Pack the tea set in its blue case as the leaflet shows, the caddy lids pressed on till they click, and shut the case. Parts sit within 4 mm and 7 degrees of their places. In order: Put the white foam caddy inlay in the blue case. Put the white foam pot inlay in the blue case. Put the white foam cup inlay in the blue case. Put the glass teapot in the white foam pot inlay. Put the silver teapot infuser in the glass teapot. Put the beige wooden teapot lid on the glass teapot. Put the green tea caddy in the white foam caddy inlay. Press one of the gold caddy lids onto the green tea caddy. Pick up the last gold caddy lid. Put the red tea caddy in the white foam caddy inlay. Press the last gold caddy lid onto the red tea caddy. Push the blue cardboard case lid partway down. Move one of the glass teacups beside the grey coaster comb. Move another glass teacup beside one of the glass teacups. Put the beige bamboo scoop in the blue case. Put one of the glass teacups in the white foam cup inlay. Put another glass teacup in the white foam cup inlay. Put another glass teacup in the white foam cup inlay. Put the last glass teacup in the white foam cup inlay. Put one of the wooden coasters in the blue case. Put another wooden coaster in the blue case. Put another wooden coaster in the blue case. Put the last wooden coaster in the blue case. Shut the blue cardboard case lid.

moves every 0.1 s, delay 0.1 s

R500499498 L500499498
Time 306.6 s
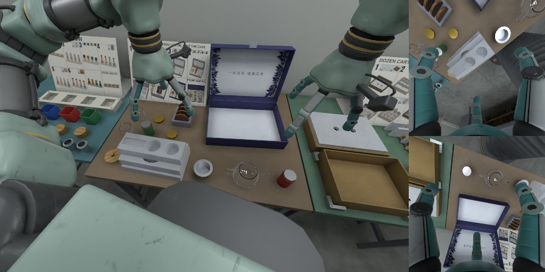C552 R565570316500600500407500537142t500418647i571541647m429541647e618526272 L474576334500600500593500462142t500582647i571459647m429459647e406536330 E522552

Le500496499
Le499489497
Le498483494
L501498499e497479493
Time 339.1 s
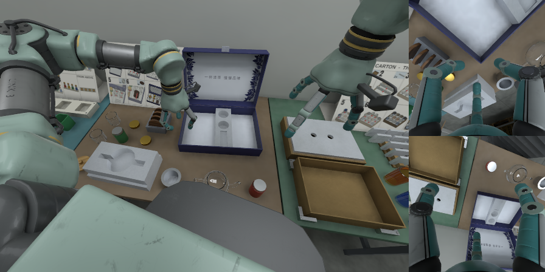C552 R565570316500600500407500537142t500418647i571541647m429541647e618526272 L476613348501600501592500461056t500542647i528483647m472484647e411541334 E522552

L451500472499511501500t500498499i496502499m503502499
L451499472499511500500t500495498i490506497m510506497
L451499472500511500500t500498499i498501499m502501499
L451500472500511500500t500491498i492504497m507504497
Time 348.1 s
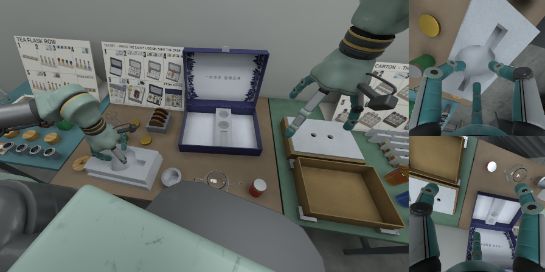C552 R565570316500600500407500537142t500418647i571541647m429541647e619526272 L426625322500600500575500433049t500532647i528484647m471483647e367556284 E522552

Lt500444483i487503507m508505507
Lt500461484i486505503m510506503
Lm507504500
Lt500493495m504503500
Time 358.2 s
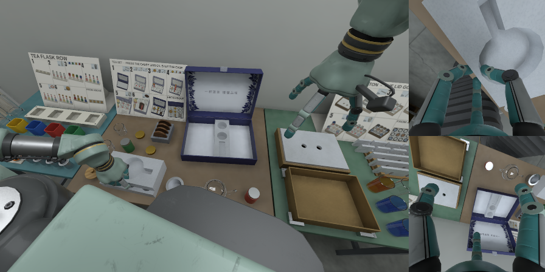C552 R565571316500600500407500537142t500418647i571541647m429541647e619526272 L423654309500600500521500598017t500516648i513492648m485491647e368557286 E522552

Lt500500499i494504499m501500500
Li494505499
Li494505499
Lt500491496i492506494m509506495
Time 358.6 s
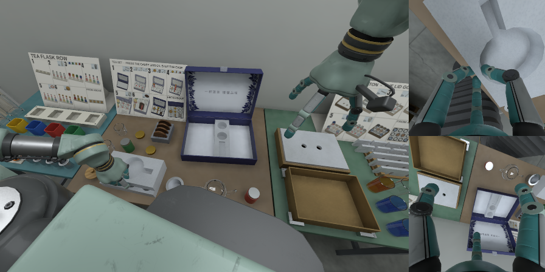C552 R565571316500600500407500537142t500418647i571541647m429541647e619526273 L423654309500600500521500598013t500518648i508494648m487492647e368557286 E522552

Lt500484492i485510488m517510490
L501499499t500479489i480514483m521513486
L501498499i483514486m516511489
L501494499i484515487
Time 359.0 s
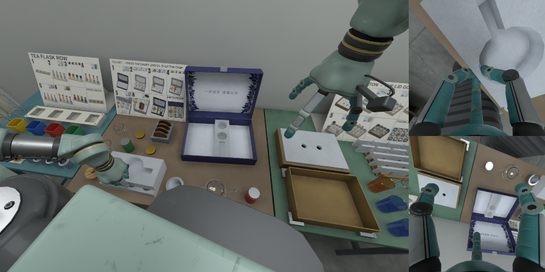C552 R565571316500600500407500537142t500418647i571541647m429541647e619526272 L423654309500600500521500598005t500515646i504494646m493494644e368557286 E522552

L501489499t500482491m514511490
L501485500
L501484500i485515487m516511489
L501486500
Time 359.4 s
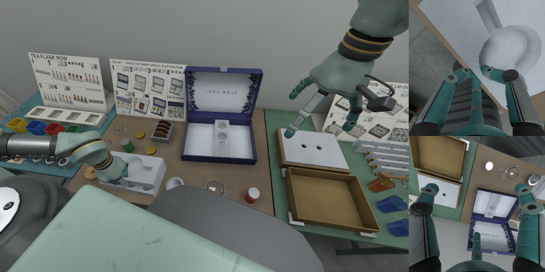C552 R565571316500600500407500537142t500418647i571541647m429541647e619526272 L423651309500600500521500598005t500516647i504494646m493495644e368556285 E522552

L501489500
L501493499
Lt500481490i486516487
hold
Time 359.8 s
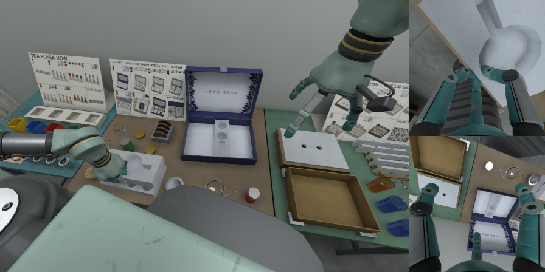C552 R565571316500600500407500537142t500418647i571541647m429541647e619526273 L423648310500600499521500598005t500516647i504495646m493495644e367556283 E522552

hold
L501491503502499500500
L503483507504498499500
L509475512506495499500
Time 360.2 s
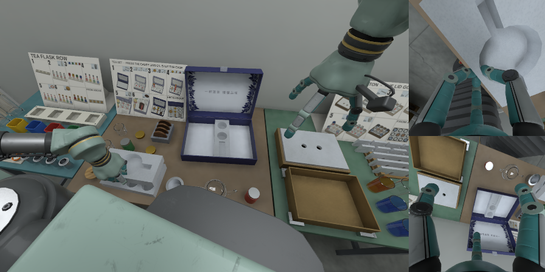C552 R565571316500600500407500537142t500418647i571541647m429541647e619526272 L423647310501600501521499598005t500516647i504495646m493495644e367556283 E522552

L516473515506491499500i487516488
L525478517504487500500
L532485518502484500500
L536490518501483500500
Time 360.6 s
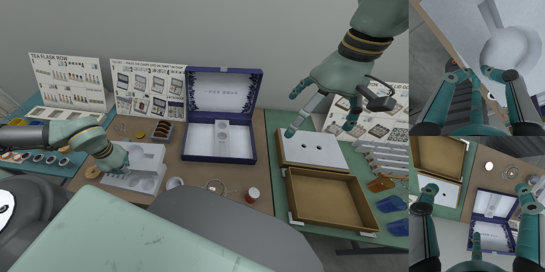C552 R565571317500600500407500537142t500418647i571541647m429541647e619526273 L429639316501600506510494599005t500516647i504495646m493495644e367556284 E522552

L537492517500482500500
L537492516500482500500i488517488
L538492516500482500500
L537493515500482500500
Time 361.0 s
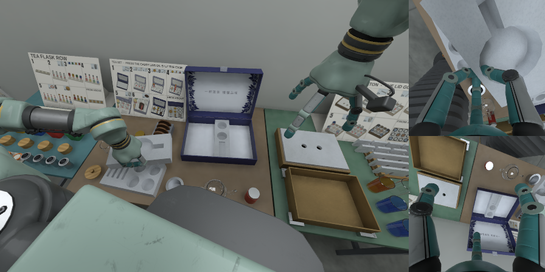C552 R565571316500600500407500537142t500418647i571541647m429541647e619526272 L441637322500600507489493599005t500516647i505495646m493495644e375555301 E522552

L537494516500482500500
L535496517500481500500
L534498519501481500500
L533499520501482500500t499480489i488518488
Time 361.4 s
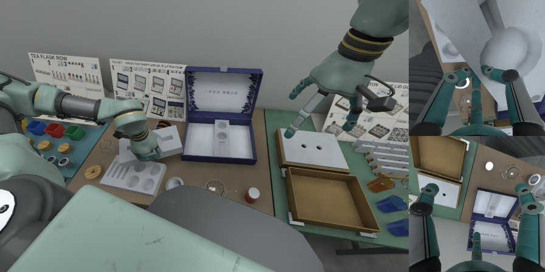C552 R565571316500600500407500537142t500418647i571541647m429541647e619526272 L453636328498600506468494595005t500516647i505495646m494495644e386555316 E522552

L532499520501482500500
L532499520500482499500
L532500519500482500500
L532500520500482500500
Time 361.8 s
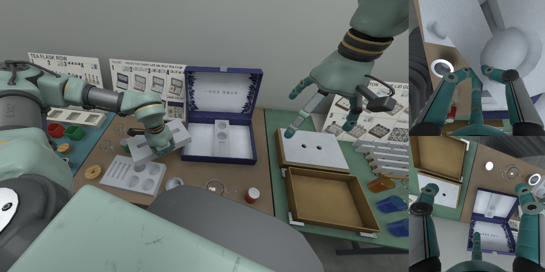C552 R565571316500600500407500537142t500418647i571541647m429541647e618526272 L464636335497600506449493586005t500516647i505495646m494495644e397556325 E522552

L532500520500482500500
L532499520501481500500
L532499520501481500500
L532499520501482500500t499480489i489518489m515510489
